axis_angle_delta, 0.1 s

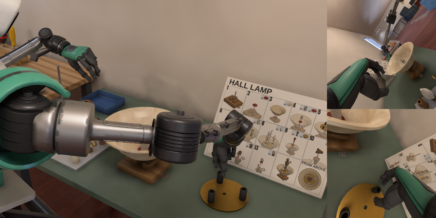R 611 -302 784, -11 -13 -99, 63 76 -17, 41, tips 15 18 124, 23 74 125, 6 73 125, -10 40 66, -22 39 60. L 490 204 990, 34 -47 -82, 0 87 -50, 37, tips 15 -21 124, 24 -73 125, 6 -73 125, -10 -40 66, -21 -39 59. Base. Camera -200 -813 1504, 64 61 -47, 69 -72 1

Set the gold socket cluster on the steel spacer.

right position: -0.1 -0.1 -2.8; rotation: -0.50 0.41 0.77 0.1; gripper: 3.2; thumb: 0.1 0.4 0.0; index: 0.0 -0.3 0.0; middle: 0.0 -0.4 -0.1; ring: 0.0 0.0 -0.1; little: 0.1 0.0 0.0
left position: 0.0 0.0 0.0; gripper: 3.8; thumb: 0.0 0.0 0.0; index: 0.0 0.0 0.0; ring: 0.0 0.0 -0.1; little: 0.0 0.0 0.0
base: 0.0 0.0 0.0
